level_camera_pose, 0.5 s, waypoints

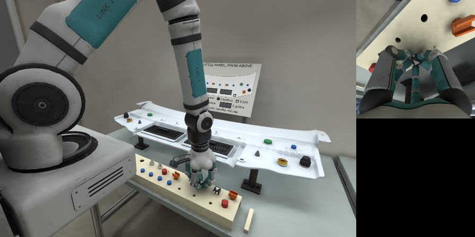R 91 425 518, 10 99 7, 54 -11 84, 29, tips 0 -24 146, 17 -6 147, 13 18 146, -13 18 146, -17 -5 147. Base. Camera 485, 0 33 95, 100 -1 0
R523606379510599507554489584029t500500500i500500500m500500500r500500500l500500500 B500500500

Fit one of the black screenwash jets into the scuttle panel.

R521596379510599507551489585013t500511495i484505491m492488493r508488493l516505491
